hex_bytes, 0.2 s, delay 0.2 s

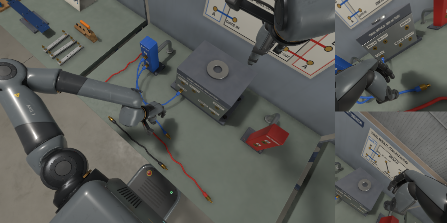R 214 318 266, 0 100 0, 63 0 78, 30, tips 17 24 124, 26 70 125, 6 70 125, -13 40 67. L -47 760 244, 6 99 -10, -62 -4 -78, 31, tips 16 -23 124, 26 -70 125, 6 -70 125, -13 -41 67. Base. Camera 871, 0 94 34, 100 0 0

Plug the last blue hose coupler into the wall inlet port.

800800800800800800AF78008008008008008008008008008008008008CC85195F82D807895ADB800800800800800800800800800800800800800800800
